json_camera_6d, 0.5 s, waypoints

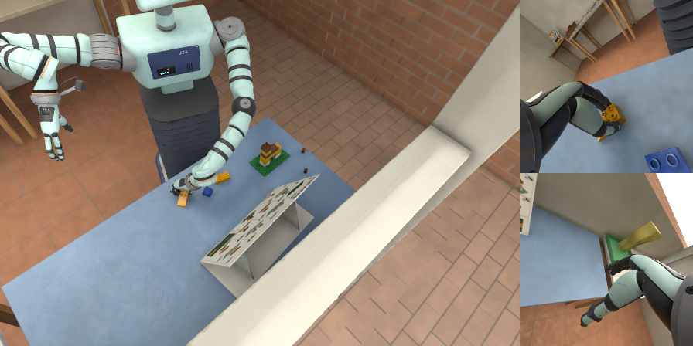R -542 -84 921, -5 55 83, 2 84 -55, 81, tips 13 -10 103, 18 89 104, 3 89 105. L -295 79 1292, -6 55 83, 99 14 -2, 27, tips 13 -19 104, 18 -58 105, 3 -59 105. Camera 1156, 6 -55 -83
{"right": {"position": [-0.542, -0.084, 0.921], "rotation": [0.998, 0.014, 0.056, 0.019, 0.835, -0.550], "gripper": 0.081, "thumb": [0.013, -0.010, 0.103], "index": [0.018, 0.089, 0.104], "middle": [0.003, 0.089, 0.105]}, "left": {"position": [-0.295, 0.079, 1.292], "rotation": [0.125, -0.823, 0.554, 0.990, 0.137, -0.020], "gripper": 0.027, "thumb": [0.013, -0.019, 0.104], "index": [0.018, -0.058, 0.105], "middle": [0.003, -0.059, 0.105]}}

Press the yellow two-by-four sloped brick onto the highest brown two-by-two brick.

{"right": {"position": [-0.542, -0.084, 0.921], "rotation": [0.998, 0.008, 0.067, 0.030, 0.833, -0.552], "gripper": 0.081, "thumb": [0.013, -0.010, 0.103], "index": [0.018, 0.089, 0.104], "middle": [0.003, 0.089, 0.105]}, "left": {"position": [-0.295, 0.070, 1.279], "rotation": [0.133, -0.821, 0.556, 0.989, 0.144, -0.025], "gripper": 0.012, "thumb": [0.014, -0.035, 0.100], "index": [0.017, -0.045, 0.102], "middle": [0.004, -0.052, 0.103]}}
